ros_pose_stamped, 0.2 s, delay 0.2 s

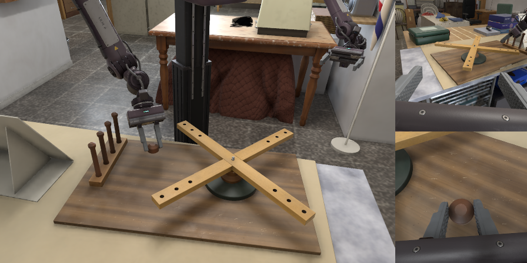R 348 -428 112, 66 -11 -75, -17 -98 0, 35. L 433 319 265, 30 -94 -12, -95 -30 -6, 110. Base. Camera 1026 -709 645, -70 46 -55, 54 84 2
right_pose: {position: {x: 0.3482, y: -0.4276, z: 0.1120}, orientation: {x: 0.931, y: -0.082, z: 0.355, w: 0.030}}
right_gripper: {position: 0.0351}
left_pose: {position: {x: 0.4333, y: 0.3188, z: 0.2649}, orientation: {x: 0.591, y: -0.460, z: 0.548, w: 0.373}}
left_gripper: {position: 0.1100}
base: {forward: 0.0000, left: 0.0000, turn_left: 0.000}

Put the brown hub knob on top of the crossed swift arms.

right_pose: {position: {x: 0.3540, y: -0.4220, z: 0.1151}, orientation: {x: 0.932, y: -0.072, z: 0.355, w: 0.027}}
right_gripper: {position: 0.0251}
left_pose: {position: {x: 0.4336, y: 0.3187, z: 0.2660}, orientation: {x: 0.591, y: -0.460, z: 0.548, w: 0.372}}
base: {forward: -0.0001, left: -0.0001, turn_left: 0.000}
